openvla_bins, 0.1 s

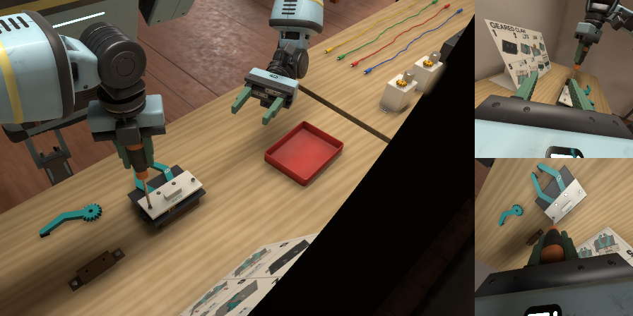R -175 2 650, -3 68 73, 98 -12 15, 29. L 28 -94 754, -48 64 -60, -88 -36 32, 60. Base. Camera 688, 2 -68 -74

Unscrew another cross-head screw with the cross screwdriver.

129 128 128 130 100 99 0 128 128 128 128 128 128 140 128 128 128
